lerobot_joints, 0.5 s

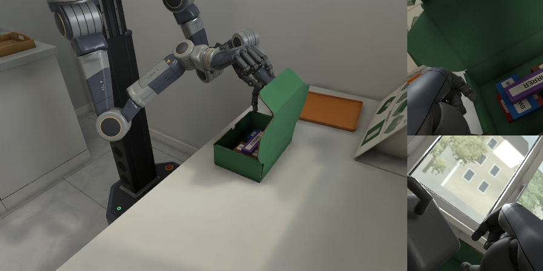R joints 13 24 -57 110 -47 -59 54, 555 -26 260, 82 2 -57, 57 1 82, 21, tips 15 22 125, 15 72 125, 6 43 75, -10 40 66, -21 39 59. L joints 19 24 -35 104 11 -84 27, 512 101 88, 1 -21 -98, -100 -2 0, 33, tips 15 -14 124, 15 -80 126, 6 -43 74, -10 -40 66, -21 -39 60. Torso joints 531. Base. Camera 853 -662 565, -51 64 -57, 80 60 -4
{"right_j1.pos": 12.8, "right_j2.pos": 24.0, "right_j3.pos": -57.1, "right_j4.pos": 110.4, "right_j5.pos": -47.0, "right_j6.pos": -58.5, "right_j7.pos": 53.6, "right_grip.pos": 22, "right_thumb_x.pos": 14.5, "right_thumb_y.pos": 21.6, "right_thumb_z.pos": 124.5, "right_index_x.pos": 15.3, "right_index_y.pos": 71.6, "right_index_z.pos": 125.4, "right_middle_x.pos": 6.2, "right_middle_y.pos": 43.4, "right_middle_z.pos": 74.6, "right_ring_x.pos": -9.7, "right_ring_y.pos": 40.4, "right_ring_z.pos": 65.9, "right_little_x.pos": -21.4, "right_little_y.pos": 38.9, "right_little_z.pos": 59.4, "left_j1.pos": 19.2, "left_j2.pos": 23.6, "left_j3.pos": -35.4, "left_j4.pos": 104.2, "left_j5.pos": 10.7, "left_j6.pos": -84.2, "left_j7.pos": 26.8, "left_grip.pos": 34, "left_thumb_x.pos": 15.2, "left_thumb_y.pos": -13.7, "left_thumb_z.pos": 124.3, "left_index_x.pos": 14.8, "left_index_y.pos": -79.6, "left_index_z.pos": 125.5, "left_middle_x.pos": 6.5, "left_middle_y.pos": -43.3, "left_middle_z.pos": 74.0, "left_ring_x.pos": -9.8, "left_ring_y.pos": -40.2, "left_ring_z.pos": 66.3, "left_little_x.pos": -21.5, "left_little_y.pos": -38.7, "left_little_z.pos": 59.9, "t1.pos": 530.7, "forward.pos": 0.0, "left.pos": 0.0, "turn_left.pos": 0.0}

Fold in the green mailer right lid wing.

{"right_j1.pos": 29.5, "right_j2.pos": 22.0, "right_j3.pos": -53.9, "right_j4.pos": 123.8, "right_j5.pos": -10.2, "right_j6.pos": -61.6, "right_j7.pos": 28.5, "right_grip.pos": 19, "right_thumb_x.pos": 15.5, "right_thumb_y.pos": 23.6, "right_thumb_z.pos": 124.5, "right_index_x.pos": 15.3, "right_index_y.pos": 70.6, "right_index_z.pos": 125.4, "right_middle_x.pos": 6.1, "right_middle_y.pos": 43.4, "right_middle_z.pos": 74.6, "right_ring_x.pos": -9.7, "right_ring_y.pos": 40.4, "right_ring_z.pos": 66.0, "right_little_x.pos": -21.5, "right_little_y.pos": 38.8, "right_little_z.pos": 58.8, "left_j1.pos": 19.3, "left_j2.pos": 22.7, "left_j3.pos": -35.6, "left_j4.pos": 103.6, "left_j5.pos": 10.3, "left_j6.pos": -83.2, "left_j7.pos": 26.4, "left_grip.pos": 32, "left_thumb_x.pos": 12.5, "left_thumb_y.pos": -15.0, "left_thumb_z.pos": 124.4, "left_index_x.pos": 15.4, "left_index_y.pos": -79.4, "left_index_z.pos": 125.7, "left_middle_x.pos": 6.5, "left_middle_y.pos": -43.0, "left_middle_z.pos": 73.6, "left_ring_x.pos": -9.9, "left_ring_y.pos": -40.2, "left_ring_z.pos": 66.3, "left_little_x.pos": -21.3, "left_little_y.pos": -38.6, "left_little_z.pos": 59.8, "t1.pos": 530.3, "forward.pos": 0.0, "left.pos": 0.0, "turn_left.pos": 0.0}
